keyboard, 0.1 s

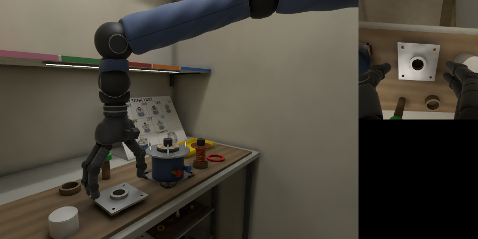R -166 262 543, -1 100 0, -67 0 -74, 125, tips 0 -75 177, 15 73 178, -15 72 178. Base. Camera 344, 0 17 99, 100 -1 0

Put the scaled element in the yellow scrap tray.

> d1 r13 w1 x15 thumb 0 2 0 index 0 -3 0 middle 0 -4 0
